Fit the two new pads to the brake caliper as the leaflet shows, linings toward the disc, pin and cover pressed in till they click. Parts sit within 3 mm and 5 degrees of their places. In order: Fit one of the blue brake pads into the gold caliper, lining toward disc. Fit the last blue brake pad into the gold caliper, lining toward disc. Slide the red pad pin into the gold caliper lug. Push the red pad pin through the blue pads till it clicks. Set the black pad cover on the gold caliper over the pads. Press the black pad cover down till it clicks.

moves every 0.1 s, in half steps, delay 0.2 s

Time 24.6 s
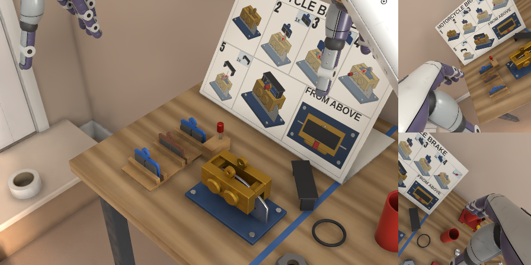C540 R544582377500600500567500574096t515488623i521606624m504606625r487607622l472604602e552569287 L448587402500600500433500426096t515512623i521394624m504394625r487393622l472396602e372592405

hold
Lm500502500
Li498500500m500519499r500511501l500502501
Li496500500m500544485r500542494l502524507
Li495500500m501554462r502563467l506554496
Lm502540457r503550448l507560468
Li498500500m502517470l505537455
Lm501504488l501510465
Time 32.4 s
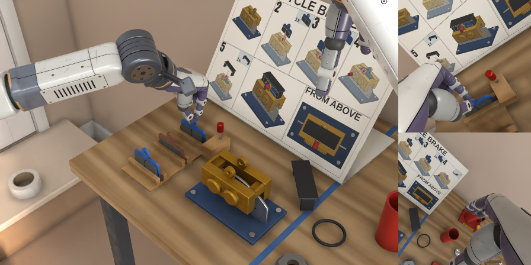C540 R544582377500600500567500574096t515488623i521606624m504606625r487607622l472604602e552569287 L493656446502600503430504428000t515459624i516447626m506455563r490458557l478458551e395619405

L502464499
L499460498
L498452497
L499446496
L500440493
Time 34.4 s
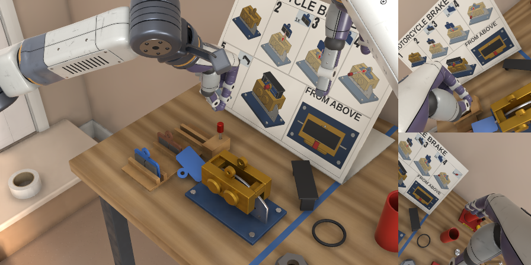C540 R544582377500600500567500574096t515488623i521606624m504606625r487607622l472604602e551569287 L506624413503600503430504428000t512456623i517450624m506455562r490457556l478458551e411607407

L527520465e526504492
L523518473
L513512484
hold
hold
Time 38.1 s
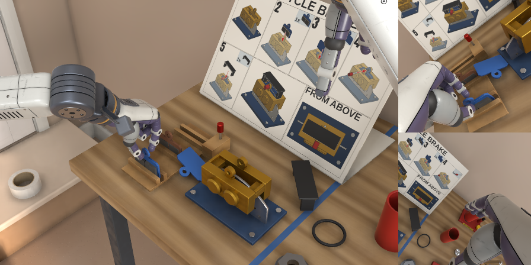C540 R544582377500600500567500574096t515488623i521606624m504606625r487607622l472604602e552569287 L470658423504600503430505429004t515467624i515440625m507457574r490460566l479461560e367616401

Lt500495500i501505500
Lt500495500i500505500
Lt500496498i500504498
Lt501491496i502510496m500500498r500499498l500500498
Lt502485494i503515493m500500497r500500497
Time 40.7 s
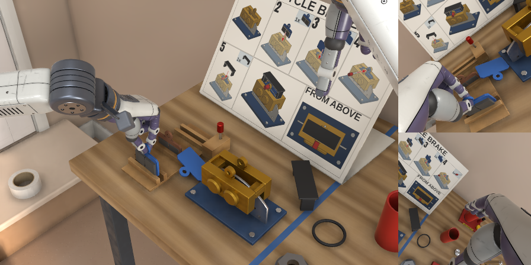C540 R544582377500600500567500574096t515488623i521606624m504606625r487607622l472604602e552569287 L470656423504600503430505429000t516458623i517448625m507455562r490457556l478459551e368616401

L501478502
L499474503
L499472503
L498468501
L500466500
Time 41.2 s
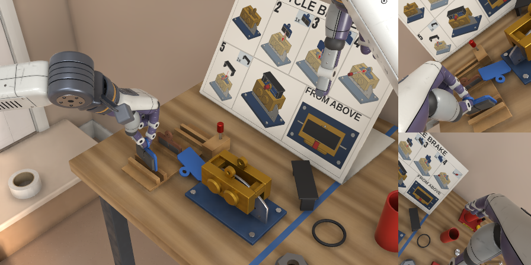C540 R544582377500600500567500574096t515488623i521606624m504606625r487607622l472604602e552568287 L470651424504600503430505429000t515458623i517448625m507455562r490457556l478459551e368614401

L501472497
hold
hold
hold
L500488500
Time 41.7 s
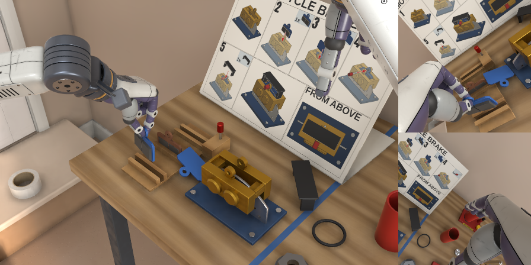C540 R544582377500600500567500574096t515488623i521606624m504606625r487607622l472604602e552569287 L470645423504600503430505429000t515458623i517449625m507455562r490457556l478459551e368612402

L500476500
L502468499
L502466496
L504462495
L507458496
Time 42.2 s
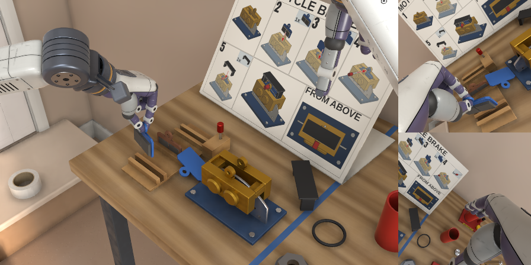C540 R544582377500600500567500574096t515488623i521606624m504606625r487607622l472604602e552569287 L470642423504600503430505429000t515458623i517449624m507455562r490457556l478459551e369611402

L513458494
L521460491
L530466487
L538470485
L543476481
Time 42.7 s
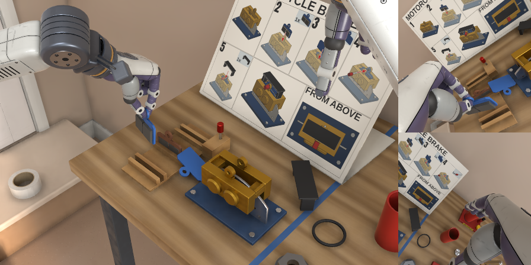C540 R544582377500600500567500574096t515488623i521606624m504606625r487607622l472604602e552568287 L473632422504600503430505429000t515458623i517449624m507455562r490457556l478459551e373609404

L545484478e553494511
L548490475
L551494476
L552496478
L551498479t503488495
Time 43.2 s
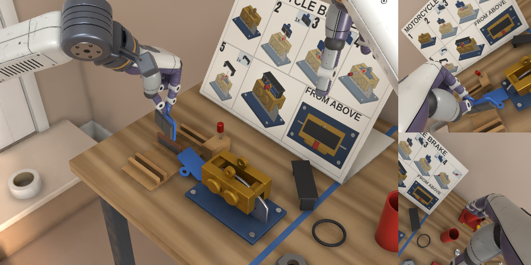C540 R544582377500600500567500574096t515488623i521606624m504606625r487607622l472604602e552569287 L483627417504600503430505429000t514458623i517449624m507455562r490457556l478459551e386608407

L549498480
L549498480
L550500477
L548504478
L543506479
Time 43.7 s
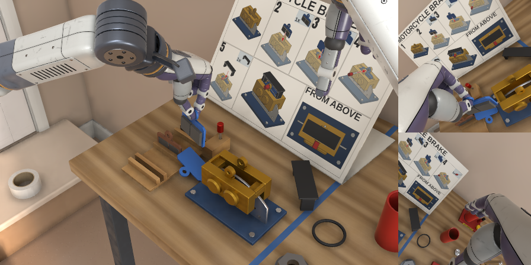C540 R544582377500600500567500574096t515488623i521606624m504606625r487607622l472604602e552568287 L495626412504600503430505429000t515457623i517449624m507455562r490457556l478459551e399609408

L542508480
L539510479e538498496
L537512480
L534512482
L531510485
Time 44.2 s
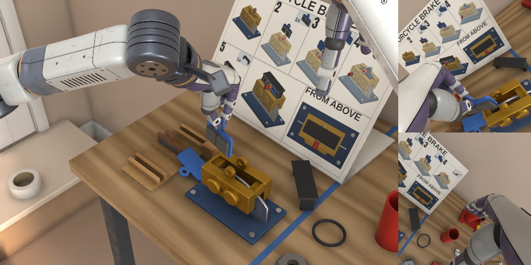C540 R544582377500600500568500574096t515488623i521606624m504606625r487607622l472604602e552569287 L506628407503600503430505429000t515457623i517449624m507455562r490457556l478459551e411610407

L526510485
L521508488
L513506494
hold
hold
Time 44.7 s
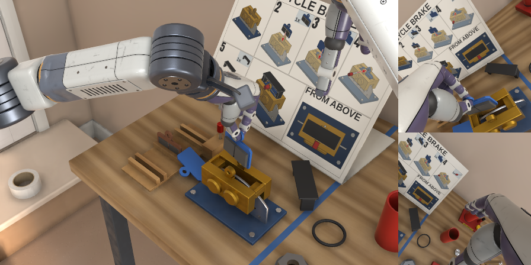C540 R544582377500600500567500574096t515488623i521606624m504606625r487607622l472604602e551569287 L513631403504600503430505429000t515458623i517449624m507455562r490457556l478459551e418610405

hold
L499498498503494501500
L498498497504490499500
L499500496506484498500
L498500497508482497500
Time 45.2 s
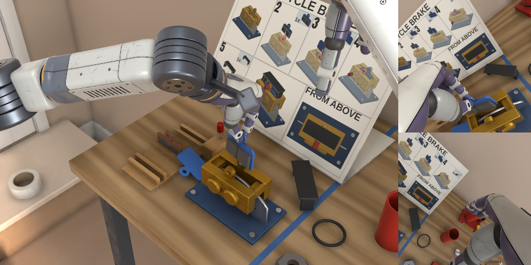C540 R544582377500600500567500574096t515488623i521606624m504606625r487607622l472604602e551569287 L514631403503600504431505428000t515458623i517449624m507455562r490457556l478459551e419610405

L498502497507480496500
L496500498507480496500
L496502498508482497500
L499502498506486498500
L501506497504490499500
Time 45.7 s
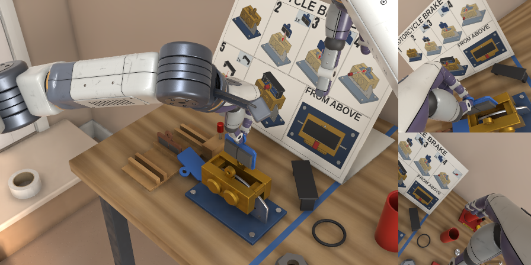C540 R544582377500600500567500574096t515488623i521606624m504606625r487607622l472604602e551569287 L514631402505599510442511419000t515457623i517449624m507455562r490457556l478459551e421611404

L499512498
L499518498
L498520501
L498520501
L500516500
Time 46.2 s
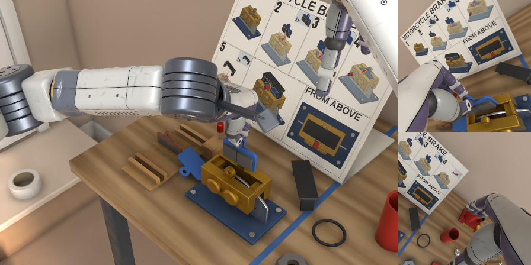C540 R544582377500600500567500574096t515488623i521606624m504606625r487607622l472604602e551569287 L513634402505599513449514415000t515457623i517449624m507455562r490457556l478459551e423612403

hold
hold
L500500500
Lt504488495i502511495
hold
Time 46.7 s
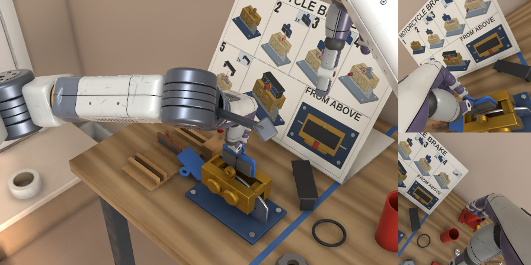C540 R544582377500600500567500574096t515488623i521606624m504606625r487607622l472604602e551569287 L513637402505599513449514415000t515457623i517449624m507455562r490457556l478459551e422614403

L500502500
L501504502
L502508503
L502508503
L503510501
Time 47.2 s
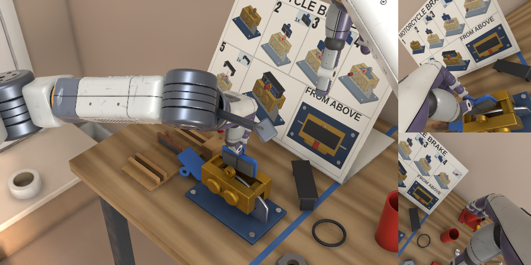C540 R544582377500600500567500574096t515488623i521606624m504606625r487607622l472604602e551569287 L513638402505599513449514415000t516458623i517450624m507455562r490457556l478459551e422614403

L503508501
L500498500
L501498497
hold
hold
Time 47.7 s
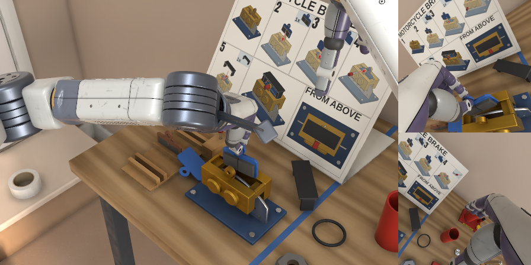C540 R543581377500600500567500574096t515488623i521606624m504606625r487607622l472604602e551569287 L513638403505599514449514415000t516457623i517450624m507455562r490457556l478459551e422615403

hold
hold
hold
L500498500
L499496498
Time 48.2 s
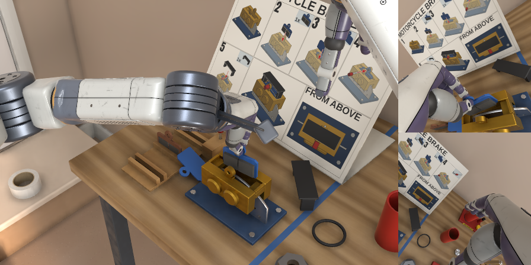C540 R544582377500600500567500574096t515488623i521606624m504606625r487607622l472604602e551569287 L514638403505599513449514415000t516457623i517450624m507455562r490457556l478459551e422615403

L497496495502504499500
L496496493502510499500t502488496
L496500493504512499500
L496502498504510499500
L499502498502506499500
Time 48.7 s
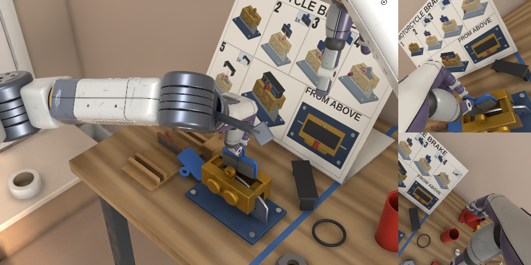C540 R544582377500600500567500574096t515488623i521606624m504606625r487607622l472604602e551569287 L513638402506599514446515417000t516458623i517450624m507455562r490457556l478459551e421615403

L500502500
L501504497500502500500
L499506498
hold
L500504500
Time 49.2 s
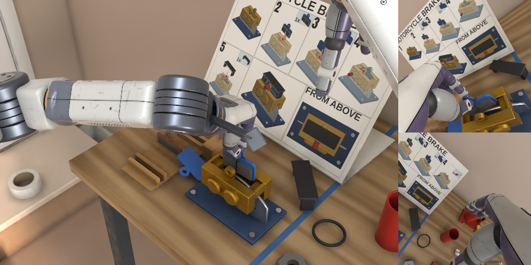C540 R544582377500600500567500574096t515488623i521606624m504606625r487607622l472604602e551569287 L513639401507599515442517420000t516458623i517450624m507455562r490457556l478459551e419615404

hold
hold
hold
hold
L501500502
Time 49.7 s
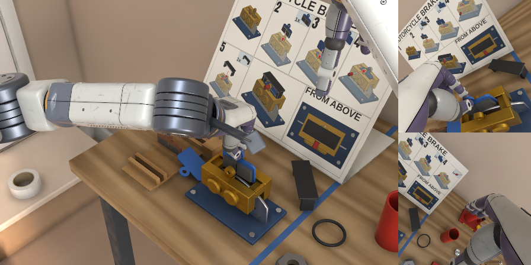C540 R544582377500600500567500574096t515488623i521606624m504606625r487607622l472604602e551569287 L513640401507599515442517420000t516458623i517450624m507455562r490457556l478459551e419616403

L502500503
L503498505
L505498504
L505498504
hold
L501500502
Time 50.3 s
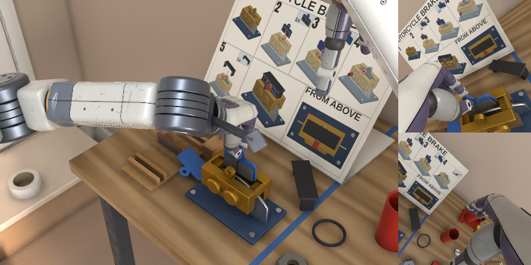C540 R544582377500600500567500574096t515488623i521606624m504606625r487607622l472604602e551569287 L514640402507599515442516420000t516458623i517450624m507455562r490457556l478459551e419616403

L501502502
L501504502
L503506501
L502506499
L500506500
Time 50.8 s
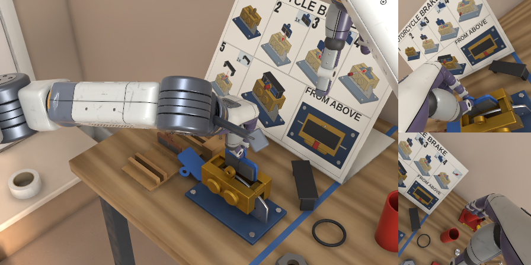C540 R544582377500600500567500574096t515488623i521606624m504606625r487607622l472604602e551569287 L514640403507599515442517420000t516458623i517450624m507455562r490457556l478459551e420616403

L500506500
L498506501
L498506501
L498506501
L500506500
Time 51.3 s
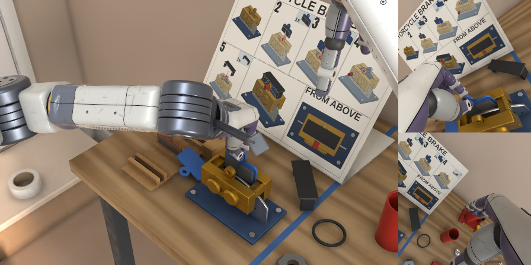C540 R544582377500600500567500574096t515488623i521606624m504606625r487607622l472604602e551569287 L514641403507599515442516420000t516458623i517450624m507455562r490457556l478459551e419617403

L499506498
hold
L500504500
L500502500
hold
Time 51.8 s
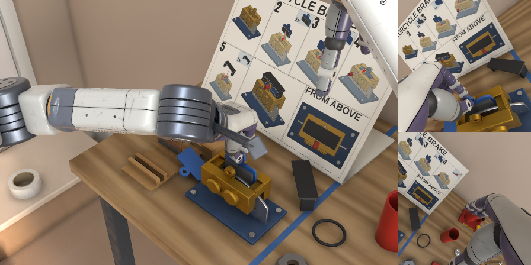C540 R544582377500600500567500574096t515488623i521606624m504606625r487607622l472604602e551569287 L514643403507599515442517420000t516458623i517450624m507455562r490457556l478459551e419618403

hold
Lt501490496i501508497
L500498500t500497499i500503499
Lt500501500i500499500
L501496502t500503500i499497500
Lt500505500i499495500
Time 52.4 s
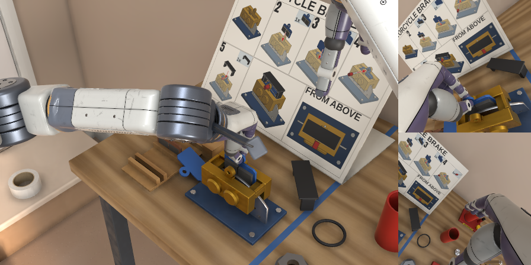C540 R544582377500600500567500574096t515488623i521606624m504606625r487607622l472604602e551569287 L514643402507599515442517420000t515459624i517449624m507455562r490457556l478459551e419618403

L500494500t500511500i498488500m500501505r500502503l500500503
Lt500512500i498487500m500500505r500503504l500501503
Lt500508501i499491501m500501507r500501505l501502506
Lt500502501i500498501m499500504r500501503l500501504
Lt500499500l500500503
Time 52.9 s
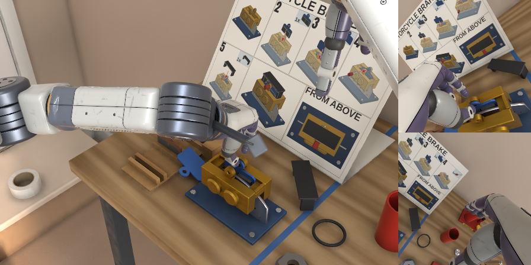C540 R544582377500600500567500574096t515488623i521606624m504606625r487607622l472604602e551569287 L514642403507599515442517420011t515471624i515436625m507455567r490459559l478459554e419617403

Lm500500502r500500502l500500502
R500496500 L500496500m500500502r500500502
R500484500e500484500 L500484500m500500502r500500502e501480502
R500468500e500468500 L500468500m500500502r500500502l500500501e501464502
R499452498e498454501 L500452500r500500502e501452502
R499446498e498452501 L499448498m500500502r500500502e503454501
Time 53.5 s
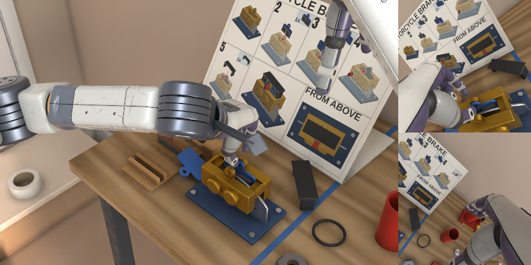C540 R544581377500600500568500574096t515488623i521606624m504606625r487607622l472604602e551568287 L514641403507599515442516420011t515471624i515435625m506456572r490460564l478460558e419616403

R500448500e498452501 L499448498l501501501e502454499
R501452502e500452500 L500452500e500454500
R500456500e500454500 L500456500e500454500
R500458500e500456500 L500458500e500456500
R500458500e500458500 L500456500e500456500
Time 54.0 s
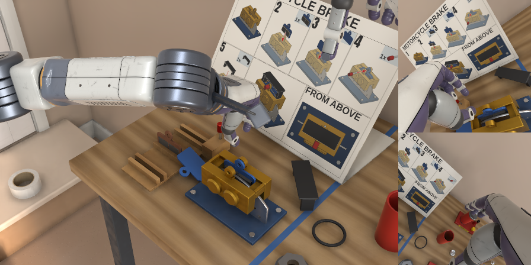C540 R544568377500600500567500574096t515488623i521606624m504606625r487607622l472604602e551556287 L514629402507599515442517420010t515471624i515435625m506456574r490460566l479461560e419604403

R500464500e502462499 L500464500e499460498
R500478500e503472498 L500478500e499470498
hold
hold
hold
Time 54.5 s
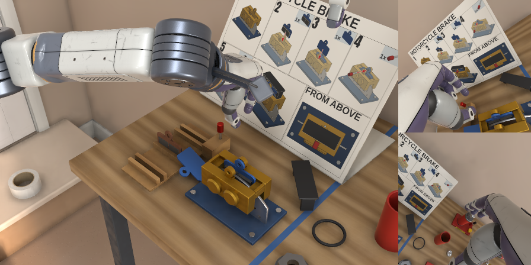C540 R544559377500600500567500574096t515488623i521606624m504606625r487607622l472604602e551547287 L514620402507599515442517420010t515471624i515435625m506456574r490460566l479461560e419594403

hold
hold
Li500499500
Lt500506502i500492502m499500506
Lt500520502i500478502m498493527
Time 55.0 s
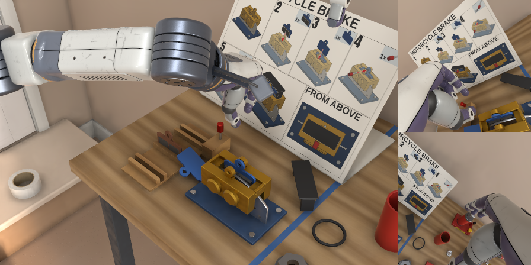C540 R544559377500600500567500574096t515488623i521606624m504606625r487607622l472604602e551546287 L514620402507599515442517420010t515471624i515435625m506456574r490460566l479461560e419594403

Lt500532501i506467500m499466546
Lt500533497i505470497m499442541
L500500500t500522496i506481496m499447521
Li504492498m503473503
Li503497499m502490499
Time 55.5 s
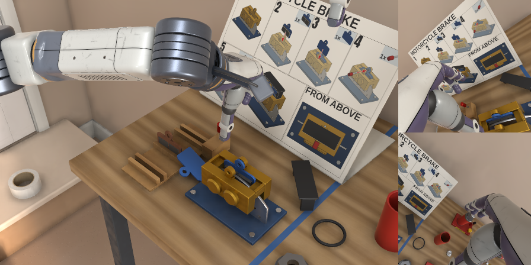C540 R544559377500600500567500574096t515488623i521606624m504606625r487607622l472604602e551546287 L514620403507599515442517420086t515506625i520399626m504412625r490460566l479461560e419594403

hold
L498502501t500492501i500506501m500506500
L491508508502500503500t500485501i500515501m500513500
L481514515503502508500t500491501i500514501m500513500
L472524523503502512500t500494500i500504500m500505500
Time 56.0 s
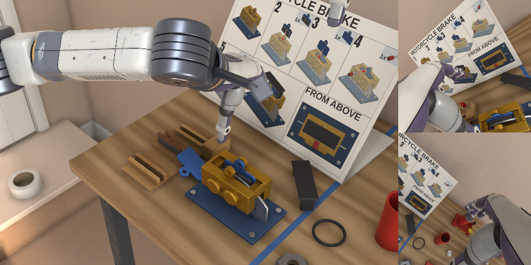C540 R544559377500600500567500574096t515488623i521606624m504606625r487607622l472604602e551546287 L514620403507599516442517420093t515507624i523399625m506399625r490460566l479461560e419594403

L470532527504504514500t500496500i500499500m500501500
L467544529505504516500t500491500i500502500m500503500r500500499l500499499
L465556530505504516500t500497500i500501500m500502500r499500500
L465564530507504517500t500501500i500502500r500500501l500499500
L468568528506504520500r500500501l500500501e478508500
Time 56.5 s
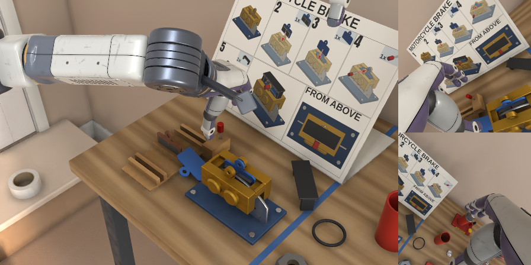C540 R544559377500600500567500574096t515488623i521606624m504606625r487607622l472604602e551546287 L507626408498598519439514422072t515496624i523408626m506408625r490460566l479461560e414595404

L473570528506506520500
L475570524506504520500
L480570520507504517500
L483568518507504517500
R500500500 L485564517504504514500
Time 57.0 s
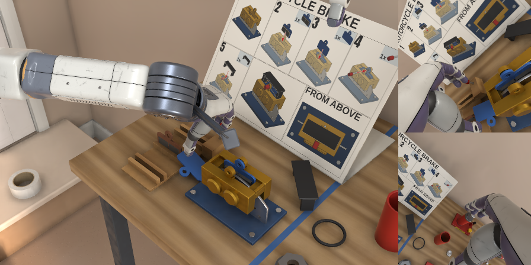C540 R544559377500600500567500574096t515488623i521606624m504606625r487607622l472604602e552546287 L499644416481595524434506425072t515496624i523410626m506410625r490460567l479461560e409598404

L487558513504504509500
L488550510e496512498
L489542509
L493524507
hold
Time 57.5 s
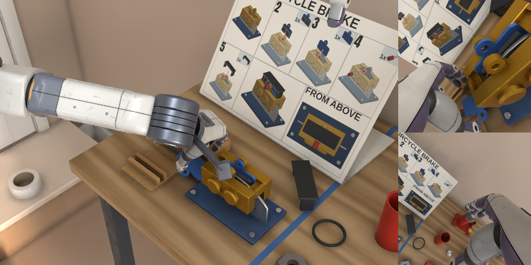C540 R544559377500600500568500574096t515488623i521606624m504606625r487607622l472604602e551546287 L495659419474592528431503427072t515496624i523410626m506410625r490460567l479461560e409603402

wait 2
L499502498t500496500i500504500m500504500
L497506499503500498500
L494510499505500497500t500498500i500499500m500501500
L493512500t500493500i500502500m500503500r500500499l500500499
L493512500t500499500i500501500m500501500
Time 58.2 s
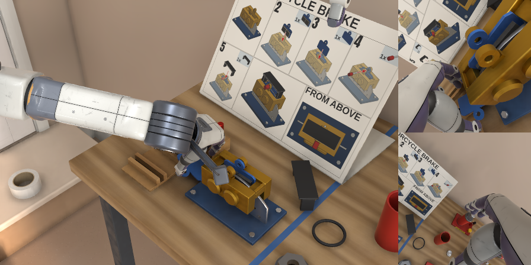C540 R544559377500600500567500574096t515488623i521606624m504606625r487607622l472604602e551546287 L494661420475592529431504428066t515494624i523413626m506413625r490460567l479461560e408604402

L494512502
L497514502
L497514502l500500501
L497514502t500501500
L496512505
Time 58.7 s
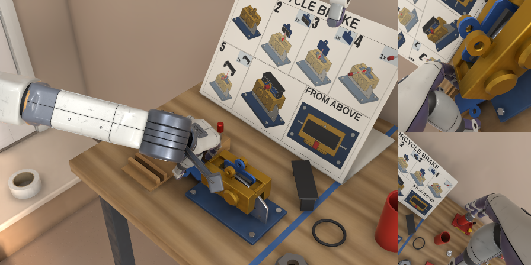C540 R544559377500600500567500574096t515488623i521606624m504606625r487607622l472604602e551546287 L493664420476592530431506428063t515491624i523414626m506414625r490460566l479461559e406606402

L497512507
L497512507
L498510504
L495510503
L500500500
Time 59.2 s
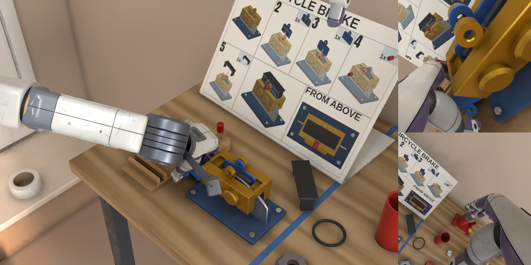C540 R544559377500600500567500574096t515488623i521606624m504606625r487607622l472604602e551546287 L492667421476592530431506428063t515492624i523414626m506414625r490460566l478461560e406607401

Lm501499501
hold
hold
hold
hold
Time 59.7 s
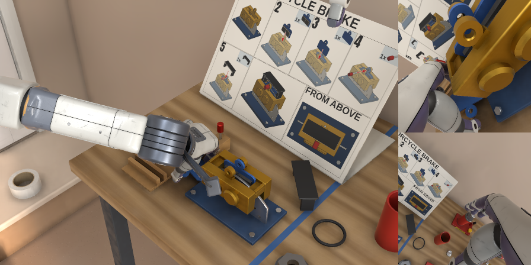C540 R544559377500600500567500574096t515488623i521606624m504606625r487607622l472604602e551546287 L492667421476592531431506428063t515492624i523414626m506414626r490460566l478461560e405607401

hold
L499502498
L495502496
L493502497m500500499
L493504497
L494506499
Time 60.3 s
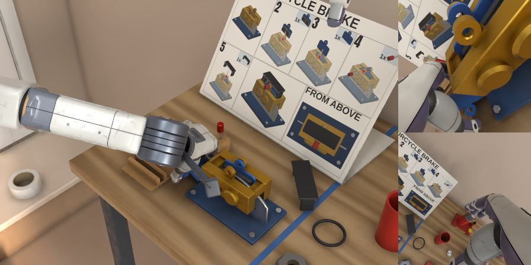C540 R544559377500600500567500574096t515488623i521606624m504606625r487607622l472604602e551546287 L491667421476592530431506428064t515492624i523413626m507413626r490460566l478461560e405607401

L494506499
hold
L497502499
Lm500501501
hold
hold
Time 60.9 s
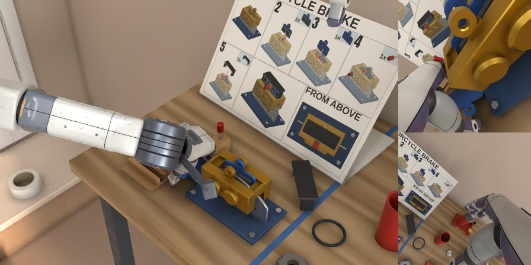C540 R544559377500600500567500574096t515488623i521606624m504606625r487607622l472604602e551546287 L490668420476592530431506428064t515492624i523413626m506413625r490460566l478461560e404607401

L499502503t500489500i500510500
Lt500488500i500511499m500500499
Lt500488500i500498499
Lt501498500i500500499m500502500l501500499
L500500500t501493499i499506500m500506500r500500498l501500498
Lt501489498i499513500m500510499r500500497l501500497
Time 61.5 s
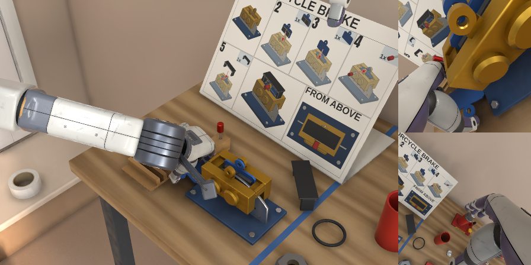C540 R544559377500600500567500574096t515488623i521606624m504606625r487607622l472604602e551546287 L490669421476592530431505428055t514486625i524417625m506414625r490460566l478461560e404607401

Lt501485498r500500497
Lt501483498i499512499m500508499r500500497l500500497
Lt501487498i500511499m500509499r500500497
Lt500492499i500510499m500508499r500500497l500500498
Lt499494499i500509498m500508499r500499497l500499498
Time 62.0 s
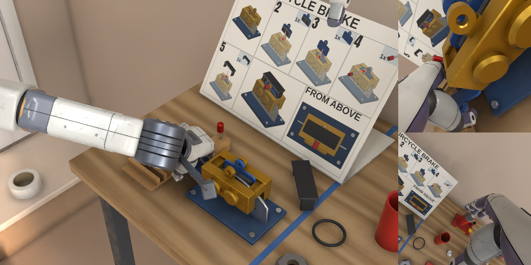C540 R544559377500600500567500574096t515488623i521606624m504606625r487607622l472604602e551546287 L490669421476592530431505428034t516473623i523425625m506423624r490460562l479460556e404607401

Lt499495499i500508498m500506499l500499498
Lt500495499i500504500m500505500r500499498l500499498
Lt500501501i500500501m500501501r500499498l500499498
L501500502t500504502
L504500502r500499500
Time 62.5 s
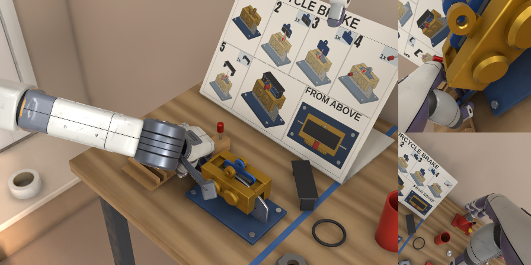C540 R544559377500600500567500574096t515488623i521606624m504606625r487607622l472604602e551546287 L490669421476592530431506428013t515463621i523437624m506434623r490459558l478459553e404607401

L505498504t500503501r500499501l501501501
L506496501t500502501r500500503l501501502
Lt500502501m500499501r500501503l500501503
L502496499t500507501i500495501m500497501r500501504l500501503
L501492502l500501503
